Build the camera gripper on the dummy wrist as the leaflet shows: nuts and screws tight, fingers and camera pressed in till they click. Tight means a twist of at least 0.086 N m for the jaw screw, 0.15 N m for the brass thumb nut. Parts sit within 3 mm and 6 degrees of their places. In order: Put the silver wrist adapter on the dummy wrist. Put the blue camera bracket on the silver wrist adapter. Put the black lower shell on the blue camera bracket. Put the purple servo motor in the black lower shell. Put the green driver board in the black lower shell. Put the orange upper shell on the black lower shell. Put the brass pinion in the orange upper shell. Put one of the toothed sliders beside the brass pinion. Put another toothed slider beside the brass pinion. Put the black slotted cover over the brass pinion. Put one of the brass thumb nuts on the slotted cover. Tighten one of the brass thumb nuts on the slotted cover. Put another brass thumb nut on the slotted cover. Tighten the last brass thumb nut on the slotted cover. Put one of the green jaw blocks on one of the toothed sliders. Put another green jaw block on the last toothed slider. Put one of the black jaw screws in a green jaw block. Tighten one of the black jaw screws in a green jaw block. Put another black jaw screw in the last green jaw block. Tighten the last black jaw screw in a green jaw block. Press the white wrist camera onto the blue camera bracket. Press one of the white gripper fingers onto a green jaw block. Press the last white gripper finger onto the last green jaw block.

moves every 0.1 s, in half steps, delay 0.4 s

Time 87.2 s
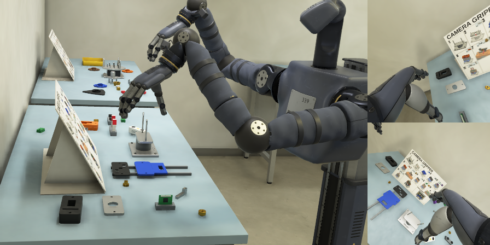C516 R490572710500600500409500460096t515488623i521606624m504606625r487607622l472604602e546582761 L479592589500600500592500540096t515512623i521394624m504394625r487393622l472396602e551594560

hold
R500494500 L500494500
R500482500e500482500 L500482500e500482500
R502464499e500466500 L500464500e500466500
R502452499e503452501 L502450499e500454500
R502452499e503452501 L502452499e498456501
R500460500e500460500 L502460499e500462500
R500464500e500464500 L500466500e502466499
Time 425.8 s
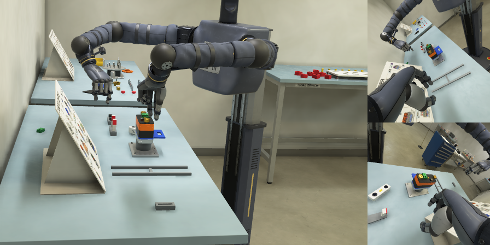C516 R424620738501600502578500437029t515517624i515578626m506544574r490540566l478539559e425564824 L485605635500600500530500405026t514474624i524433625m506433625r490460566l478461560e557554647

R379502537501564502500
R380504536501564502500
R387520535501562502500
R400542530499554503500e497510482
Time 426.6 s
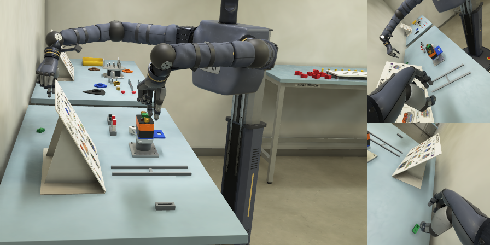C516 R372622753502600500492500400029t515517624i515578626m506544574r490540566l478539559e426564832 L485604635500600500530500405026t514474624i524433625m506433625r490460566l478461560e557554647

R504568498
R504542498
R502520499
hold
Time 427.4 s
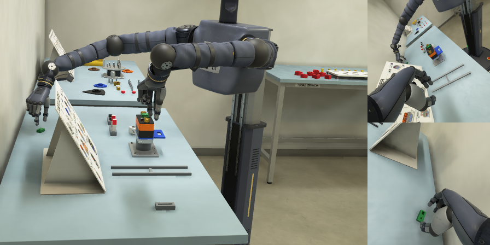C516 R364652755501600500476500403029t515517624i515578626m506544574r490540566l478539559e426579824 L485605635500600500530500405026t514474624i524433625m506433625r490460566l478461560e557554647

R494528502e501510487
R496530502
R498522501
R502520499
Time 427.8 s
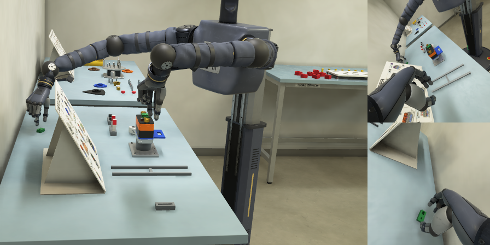C516 R364652755501600500476500403029t515517624i515578626m506544574r490540566l478539559e426579824 L485605635500600500530500405026t514474624i524433625m506433625r490460566l478461560e557554646

R500518500
R500512500
hold
hold
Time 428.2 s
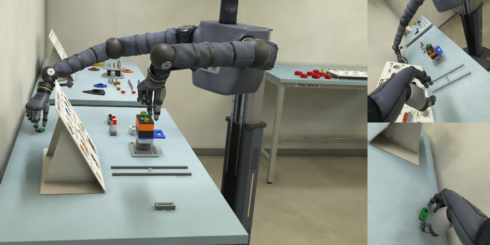C516 R363658756500600500477500403029t515517624i515578626m506544574r490540566l478539559e427582822 L485605635500600500530500405026t514474624i524433625m506433625r490460566l478461560e557554647

hold
Rt500505500i500495500
Rt500506500
Ri500494500
Rt500504500i500494500
Rt500503500i500494500
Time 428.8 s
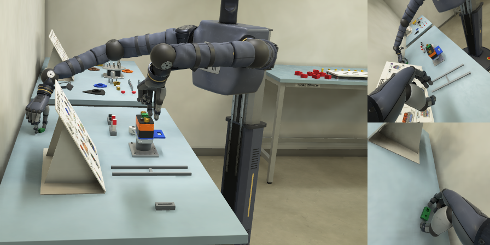C516 R363660756500600500476500403029t515517624i515578626m506544574r490540566l478539559e427584820 L485605635500600500530500405026t514474624i524433625m506433625r490460566l478461560e557554647

Rt500503500i500494500
Rt500501500i500498499
Rt501503500i501494499
Rt501508499i502491498m500500498r500500498l501500498
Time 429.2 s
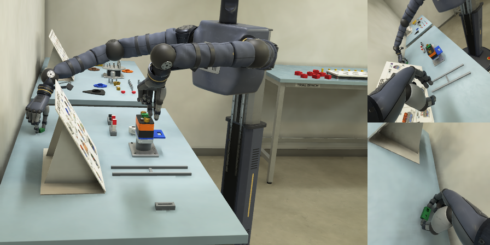C516 R363660756500600500476500403021t515522624i515572626m506544574r490540566l478539559e427584820 L485605635500600500530500405026t514474624i524433625m506433625r490460566l478461560e557554647

Rt501512497i502488497m500500497r500500497
Rm500500497l501500497
Rt501512497i501488497m500500497r500500497
Rm500500497r500500497l500500498
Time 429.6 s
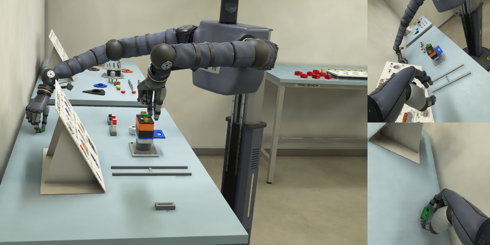C516 R363660756500600500476500403019t515523624i515570625m506544574r490540566l478539559e427584820 L485605635500600500530500405026t514474624i524433625m506433625r490460566l478461560e557554647

Rm500500497r500500497l500500498
Rm500500497r500500497l500500498
hold
Rm500500497r500501497l500501498
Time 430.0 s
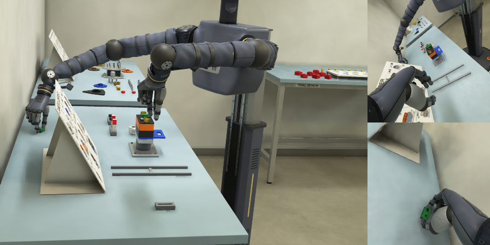C516 R363660756500600500476500403017t515524624i516568625m506544570r490540563l479539556e427584820 L485605635500600500530500405026t514474624i524433625m506433625r490460566l478461560e557554647

hold
Rm500500497l500501498
R500498500
R500486500m500501498r499501499l500501499
R500472500
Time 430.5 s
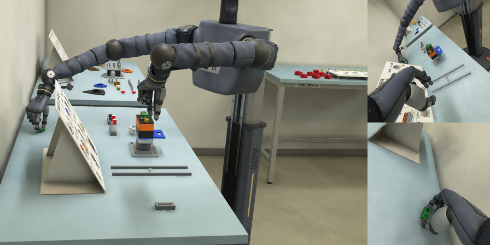C516 R363660756500600500477500403017t515524624i515568625m506544566r490540559l479540554e427584820 L485605635500600500530500405026t514474624i524433625m506433625r490460566l478461560e557554647

R500450500
R503430501r500502499l500501499
R509408496500496500500e499444533
R524398490500488500500e498442531
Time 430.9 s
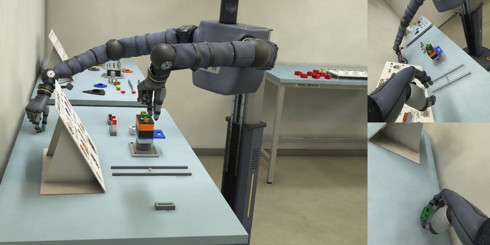C516 R363659756500600500477500403017t515524624i515568625m507544563r490541557l478541552e427583821 L485605635500600500530500405026t514474624i524433625m506433625r490460566l478461560e557554647

R558418473500470500500e500454526
R590450457500452500500e503474518
R609472449499442498500e498488501
R611482448499440498500
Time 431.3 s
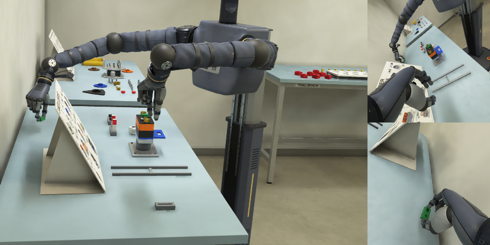C516 R364645755500600500477500403017t515524624i515568625m506545563r490543556l478542551e426575826 L485605635500600500530500405026t514474624i524433625m506433625r490460566l478461560e557554647

R612486446500440500500
R614488447502440499500
R616488446501438497500e494498461
R614488447499438498500e494498455
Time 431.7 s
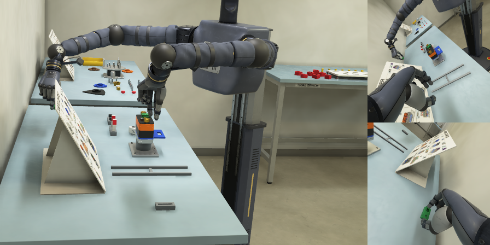C516 R381632748499600500508500400017t515524624i515568625m506545563r490543556l478542551e426568830 L485604635500600500530500405026t514474624i524433625m506433625r490460566l478461560e557554647

R613486445499440498500e495496448
R614486447501440497500e496496434
R612486448502440499500
R612486448500440500500
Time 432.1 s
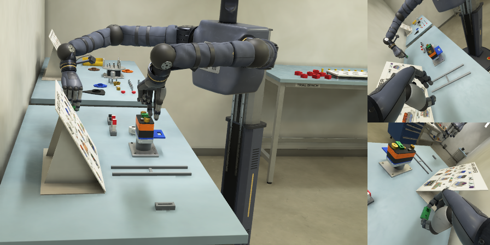C516 R405630737499600500550501414017t515524624i515568625m506545563r490543556l478542551e425568825 L485605635500600500530500405026t514474624i524433625m506433625r490460566l478461560e557554647

R612486448500440500500e508500416
R612486448499440498500e514498405
R612486446499440498500e521496397
R612488448502442499500e529494396
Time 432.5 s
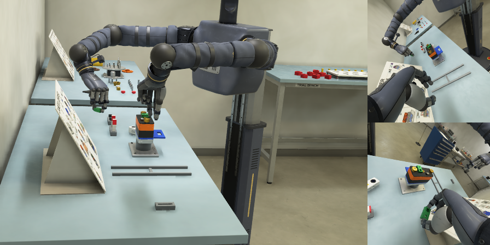C516 R429627726499600500583501444017t515524624i515568625m506545563r490543556l478542551e425567812 L485604635500600500530500405026t514474624i524433625m506433625r490460566l478461560e557554647

R601488452500448500500
R585490459500456500500
R555502476500472500500
R525514492500488500500
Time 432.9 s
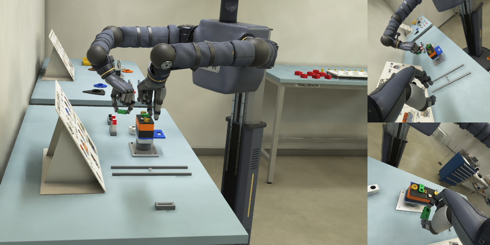C516 R454624715500600500599500486017t515524624i515568625m506545563r490543556l478542551e428566792 L485605635500600500530500405026t514474624i524433625m506433625r490460566l478461560e557553646

hold
R498504501499500498500
hold
R500500500500500500500
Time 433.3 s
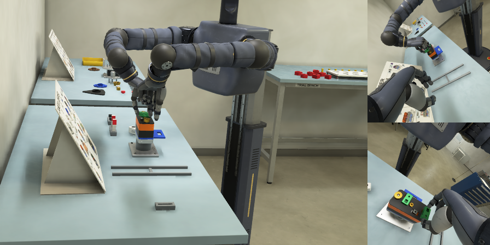C516 R472622707499600500598501518017t515524624i515568625m506545563r490543556l478542551e435567775 L485605635500600500530500405026t514474624i524433625m506433625r490460566l478461560e557554647

hold
hold
hold
hold
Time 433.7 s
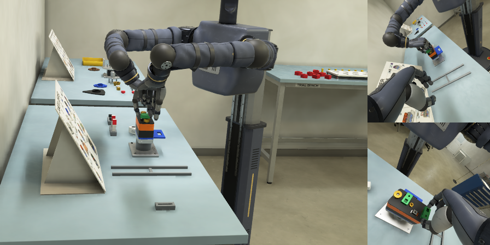C516 R473624707500600500598500519017t515524624i515568625m506545563r490543556l478542551e435568774 L485605635500600500530500405026t514474624i524433625m506433625r490460566l478461560e557554647

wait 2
R497500512497498493500 Le502494499
R492500527491498484500
R488502533490498481500
R488504533492498482500
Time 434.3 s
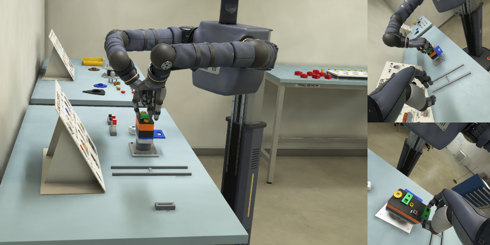C516 R472624707500600500598500519017t515524624i515568625m506545563r490543556l478542551e435568774 L485605635500600500530500405026t514474624i524433625m506433625r490460566l478461560e557554647

R492506521493500483500
R496512511493500488500
R498512505495500493500
R501506502498500496500
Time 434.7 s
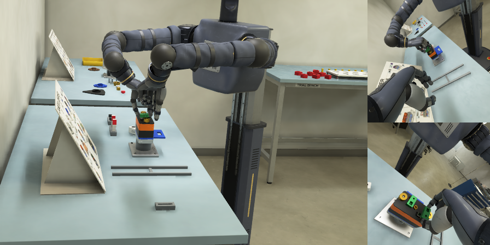C516 R471624712510599495597491521017t515524624i515568625m506545563r490543556l478542551e432570781 L485605635500600500530500405026t514474624i524433625m506433625r490460566l478461560e557553646

R504502498
R506502498
R507502495
R507502495501500502500
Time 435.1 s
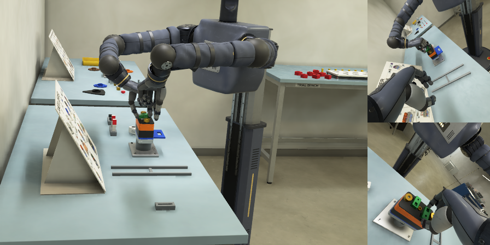C516 R470626714518598490596484522017t515524624i515568625m506545563r490543556l478542551e431574786 L485605635500600500530500405026t514474624i524433625m506433625r490460566l478461560e557553646

R507502497505500507500
R507502497507498512500
R507502497509498516500
R507502495510498518500e508474473
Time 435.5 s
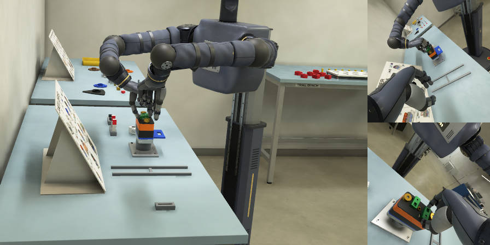C516 R471626713518598491596484521017t515524624i515568625m506545563r490543556l478542551e431575786 L485605635500600500530500405026t514474624i524433625m506433625r490460566l478461560e557553646

R502502495510500518500
R500502496509500516500
hold
R498500501502500504500
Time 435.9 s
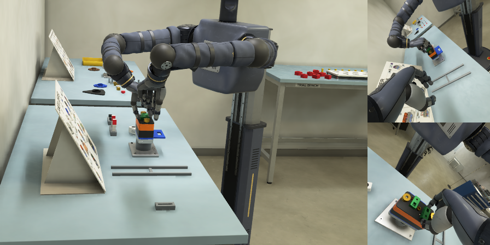C516 R472627713509600496597492522018t516523624i515567625m506545562r490543556l478542551e432573783 L485605635500600500530500405026t514474624i524433625m506433625r490460566l478461560e557553646

hold
hold
hold
R499502503
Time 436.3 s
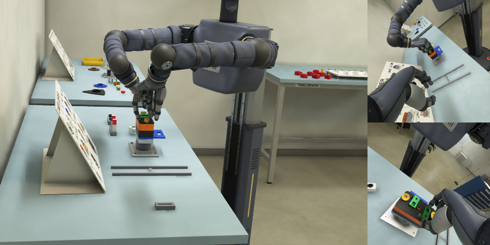C516 R472628712500600501598499522018t516524624i515568625m506545563r490543556l478542551e433569778 L485605635500600500530500405026t514474624i524433625m506433625r490460566l478461560e557553646

R500504504
hold
hold
hold
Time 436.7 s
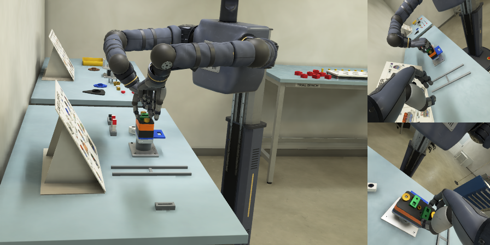C516 R472628712500600501598500522018t515524624i515568625m506545563r490543556l478542551e433569778 L485605635500600500530500405026t514474624i524433625m506433625r490460566l478461560e557553646

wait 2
Rt500507499i501494499
Rt500501500i500499500
Rt500499500i500501500
Rt500497500i500502500
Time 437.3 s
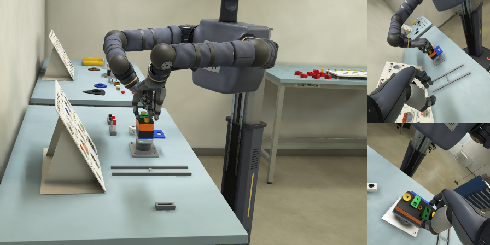C516 R472628713500600501598500522018t515523624i515568625m506545563r490543556l478542551e433569779 L485605635500600500530500405026t514474624i524433625m506433625r490460566l478461560e557553646

Rt500497500i500503500
hold
Rt500499500i500503500m500500501
hold
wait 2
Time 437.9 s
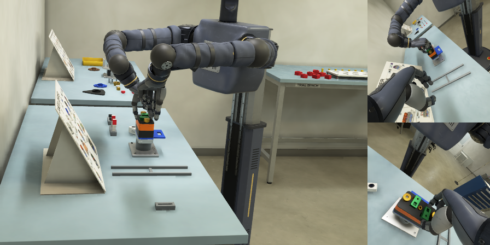C516 R472628713500600501598500522022t515521624i515571625m506545563r490543556l478542551e433569779 L485605635500600500530500405026t514474624i524433625m506433625r490460566l478461560e557553646

R501484502
R501468502
R500458500m500499504r500500503l500499501
R500460500m500499507r500499504l501497503
R500472500m500498508r500498507l501498506
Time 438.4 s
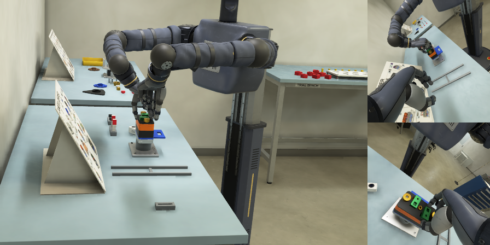C516 R472628713500600501598500522024t515520624i515573625m506545563r490543556l478542551e433569779 L485605635500600500530500405026t514474624i524433625m506433625r490460566l478461560e557553646

Rm500500506l501499504
Rm500500504r500500503l500500502
Rr500500502l500500502
Ri500501500r500500502
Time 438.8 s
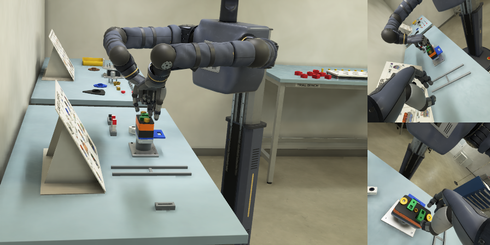C516 R472620713500600501598500522024t515520624i515573625m506544568r490542559l478540553e433566779 L485605635500600500530500405026t514474624i524433625m506433625r490460566l478461560e557553646

Rt500496501i501505501m499500505
Rt500487502i500515502m499504522r500499501l500499501
Rt500477501i504521501m498525543r500499501
Rt500475498i507524498m498548544l501500501
Rt500480497i506517497m500557529r500500501l501500501
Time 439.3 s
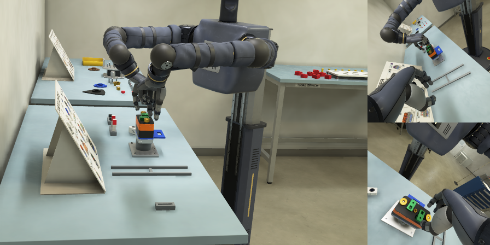C516 R472619713500600501598500522024t515520624i515574625m506543574r490541564l478540557e433565779 L485605635500600500530500405026t514474624i524433625m506433625r490460566l478461560e557553646

Ri505511497m502536509
Rm502520501l500500501
hold
hold
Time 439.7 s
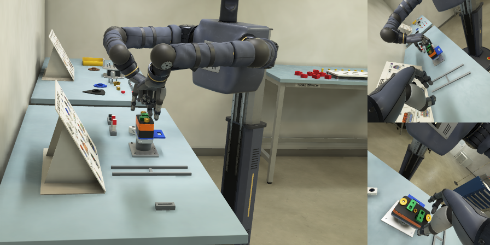C516 R472619713500600501598500522066t515499626i519595627m504564616r490540565l478539558e433565779 L485605635500600500530500405026t514474624i524433625m506433625r490460566l478461560e557553646

R486506532500498500500t500512502i500488502m500490500e488494527
R469514565500496500500t500517502i500483502e476500560
R456518591500494500500t500515501i500485501m500489500e471506584
R453520603499494498500t500510500i500489500m500489500e473506599
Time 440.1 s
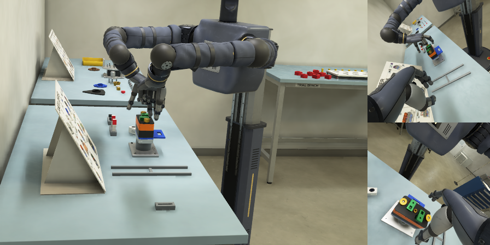C516 R472619713500600501598500522096t515488623i523606624m506605626r490540566l479539559e433565779 L485605635500600500530500405026t514474624i524433625m506433625r490460566l478461560e557553646

R450520606500494500500t500509500i500490500m500489500e478502601
R452520606500494500500t500512500i500489500m500489500e486506604
R453522605t500511500i500489500m500488500e493508601
R453522605502494499500t500509500i500488500m501488500e499504600
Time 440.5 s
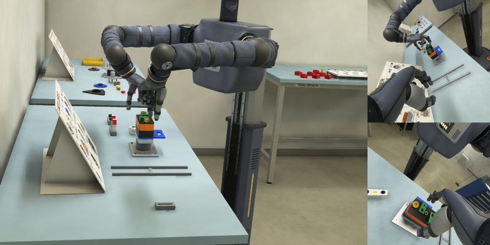C516 R466622724500600501597500524075t515503625i523591626m506595626r490540566l479539559e428565790 L485605635500600500530500405026t514474624i524433625m506433625r490460566l478461560e557553646

R452522606502494499500t500509500i500494500m501487500e505502593
R451520604500494500500t500508500i500494500m500494500e512502593
R451522604500494500500t500504500m500495500e516498589
R452522606501494502500t500502499i500497499m500497499
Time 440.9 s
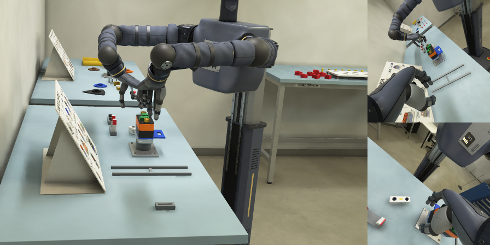C516 R455626747500600500596500528050t515515625i523578626m506581626r490540566l479539559e425566813 L485604635500600500530500405026t514474624i524433625m506433625r490460566l478461560e557553646

R452522606501494502500t500501500i500499500m500498500
R451520604502494499500t500501500
R451520604502496499500t500501500
R455524598500496500500
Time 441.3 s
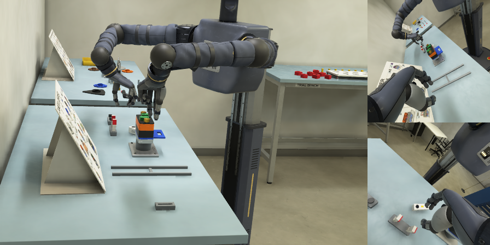C516 R444631769500600500595500532031t515524625i524570626m506570626r490540566l479539559e426567833 L485604635500600500530500405026t514474624i524433625m506433625r490460566l478461560e557553646

R468538568501496502500
R483550536
R494546511e498508494
R498534501e493500490
